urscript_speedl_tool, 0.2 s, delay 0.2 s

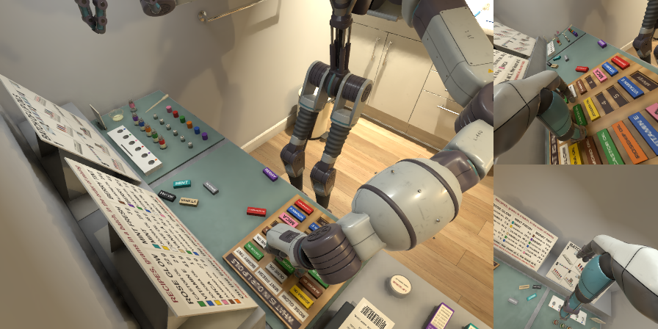R -277 236 710, 0 100 0, -71 0 -70, 119, tips 21 -13 152, 30 130 154, 6 130 155. L 68 728 365, 0 100 0, 68 0 -74, 42, tips 21 -15 153, 21 -101 155, 9 -54 90. Camera 782, -3 71 70, 100 4 0

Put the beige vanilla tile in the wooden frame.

speedl(in_tool([0.000, 0.000, 0.000, 0.00, 0.00, 0.00]), a=5) # right
rq_move(0) # right
set_thumb([0.000, 0.000, 0.000]) # right
set_index([0.000, 0.000, 0.000]) # right
set_middle([0.000, 0.000, 0.000]) # right
speedl(in_tool([-0.029, -0.174, -0.040, -0.01, -0.01, -0.28]), a=5) # left
rq_move(165) # left
set_thumb([0.000, 0.000, 0.000]) # left
set_index([0.000, 0.000, 0.000]) # left
set_middle([0.000, 0.000, 0.000]) # left
